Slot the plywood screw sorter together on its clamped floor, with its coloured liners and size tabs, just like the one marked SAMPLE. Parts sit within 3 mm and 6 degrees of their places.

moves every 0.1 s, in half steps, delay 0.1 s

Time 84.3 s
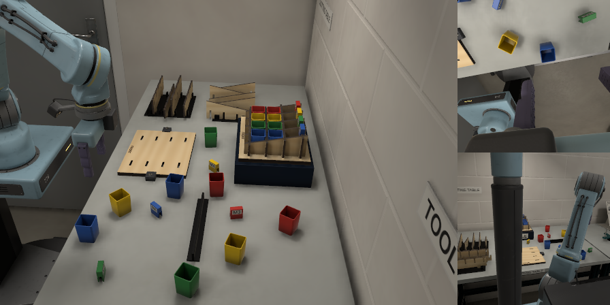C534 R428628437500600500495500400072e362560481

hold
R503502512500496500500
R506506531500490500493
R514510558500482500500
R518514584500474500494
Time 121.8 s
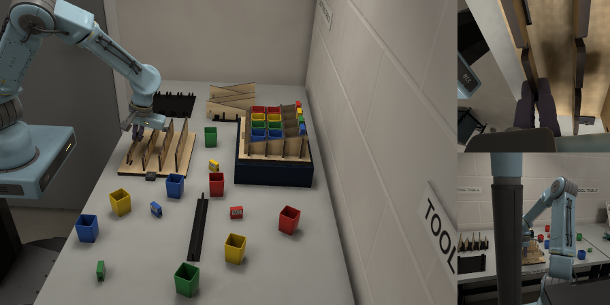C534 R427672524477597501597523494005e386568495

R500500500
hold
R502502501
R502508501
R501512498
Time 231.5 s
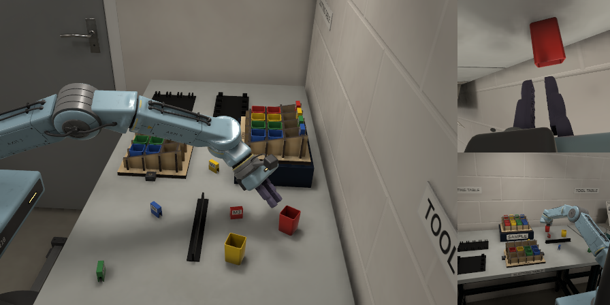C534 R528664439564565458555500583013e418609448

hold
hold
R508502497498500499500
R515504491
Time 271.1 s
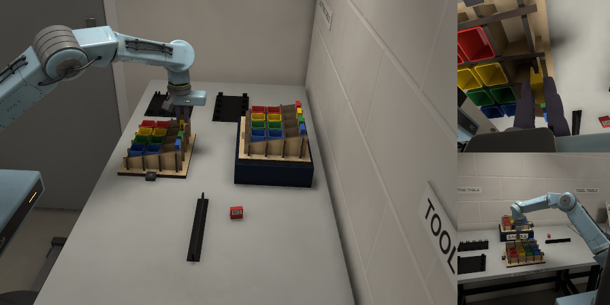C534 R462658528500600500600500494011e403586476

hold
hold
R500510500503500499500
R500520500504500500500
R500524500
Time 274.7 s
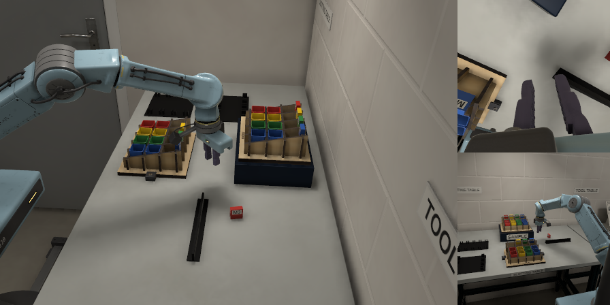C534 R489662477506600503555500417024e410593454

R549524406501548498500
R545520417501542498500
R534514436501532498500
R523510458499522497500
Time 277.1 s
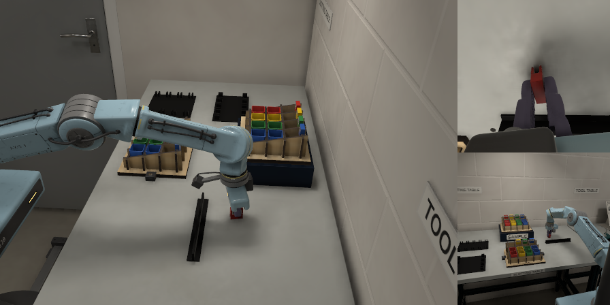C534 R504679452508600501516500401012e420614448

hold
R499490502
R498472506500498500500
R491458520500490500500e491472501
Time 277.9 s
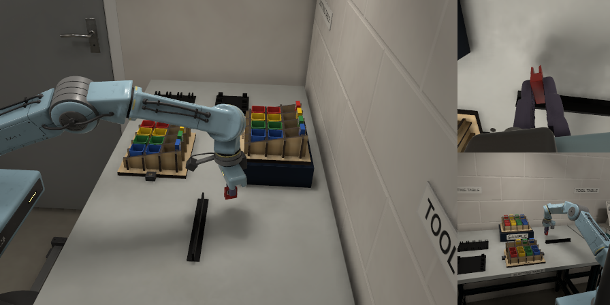C534 R498668467508600503537500407011e415601451

R446472614500450500500
R446470616500450500500
R446470616499450502500
R448470615501448503500
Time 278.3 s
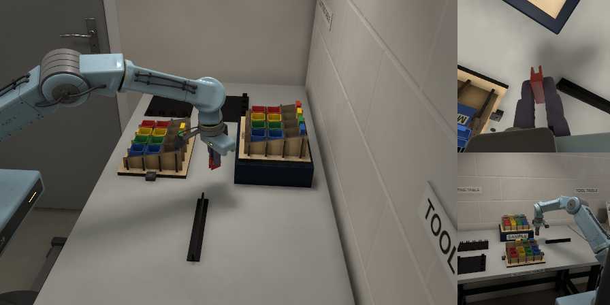C534 R486662492507600505569499428011e409591460

R449472613502450501500
R447472612500450500500
R446472616500450500500
R448472610500452500500e487496545
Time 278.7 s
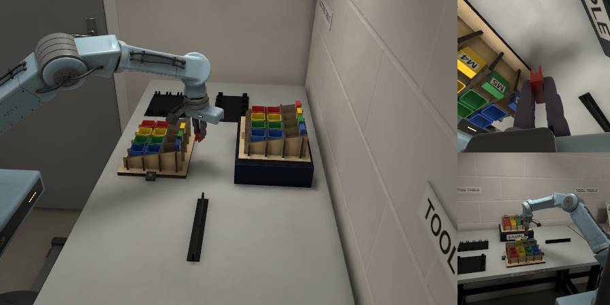C534 R474656517504600507591500459011e405587470

R450474607500452500500
R459486591502460501500
R466504573502468501500
R478520545500480500500
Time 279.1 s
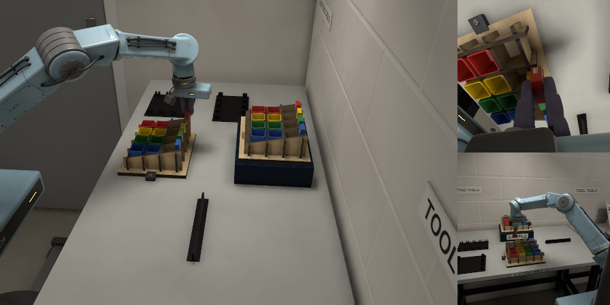C534 R464653536501600508599500489011e403588479

R489530526500490500500
R495526511500496500500
R498514504
hold
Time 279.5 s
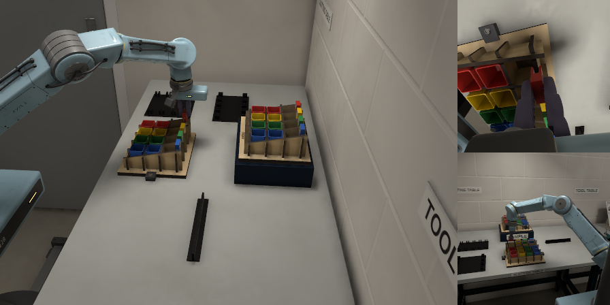C534 R463658540501600508600500494011e404590482

hold
hold
R500510500502500501500
R500520500
R500524500
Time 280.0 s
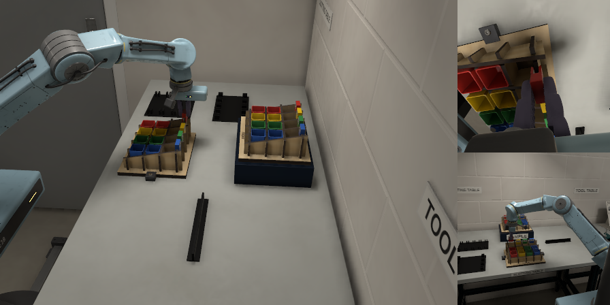C534 R463659540501600509600500494011e405591481

R500522500
R500520500
R500516500
R500508500
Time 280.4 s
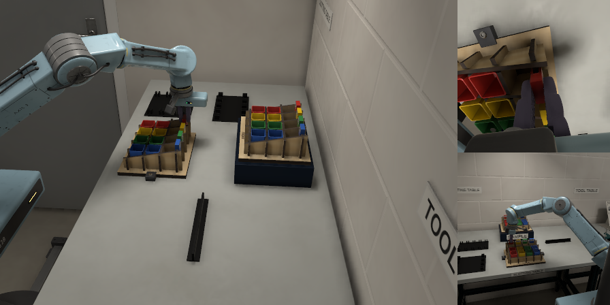C534 R463664540501600509600500494011e405592481

hold
hold
hold
R500500500
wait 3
R500500500500500500513
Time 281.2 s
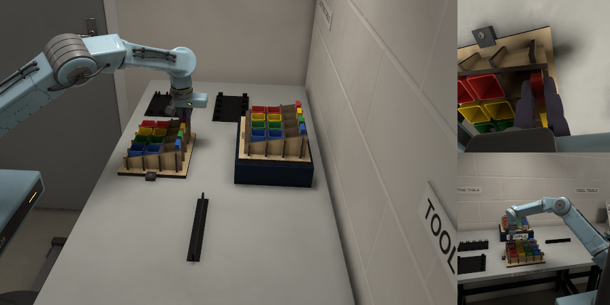C534 R463664540501600509600500494011e405592481

hold
hold
hold
R500494500
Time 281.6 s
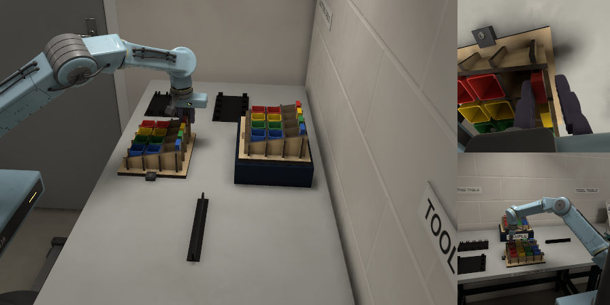C534 R463664540501600509600500494024e405592481

R496480500
R489460495498500499518
R478432486496498500500
R468416478493500501539
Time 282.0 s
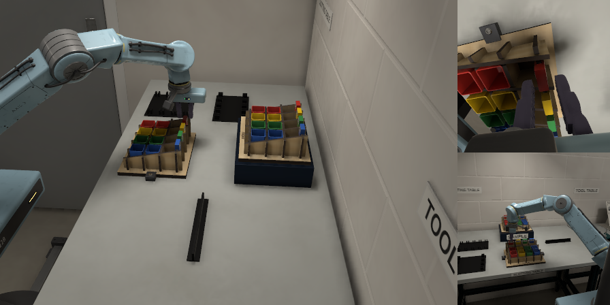C534 R460655539501600507600500494031e402587480

R464410473491500501500
R465422476489500500529
R473444482491500501500
R483466488
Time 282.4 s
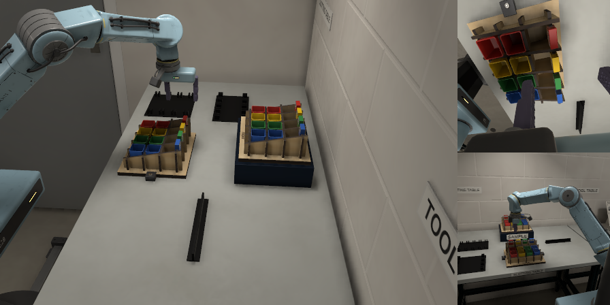C534 R453639534501600501600499494072e394576478

R494486493497500501500
hold
hold
hold
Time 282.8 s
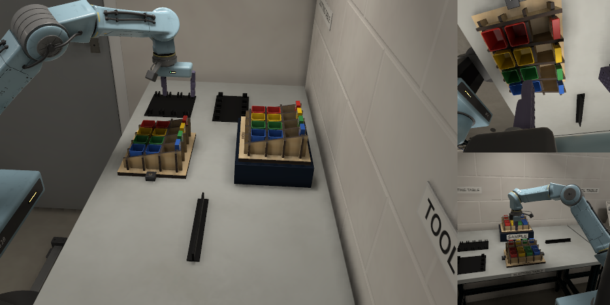C534 R452637533500600500600500494072e393575478

hold
hold
hold
hold
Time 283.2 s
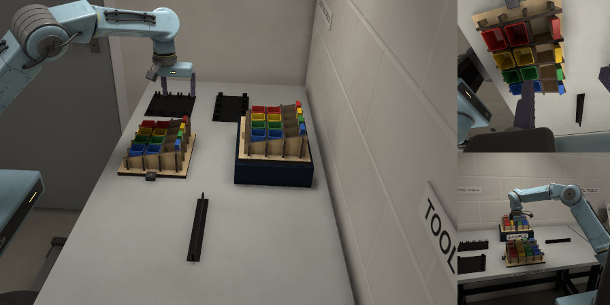C534 R452637533500600500600500494072e393576478

hold
hold
hold
hold
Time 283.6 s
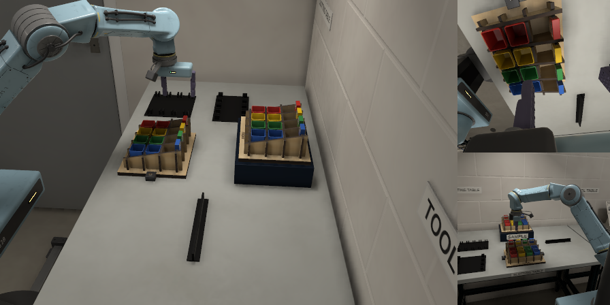C534 R452637533500600500600500494072e393576478

done
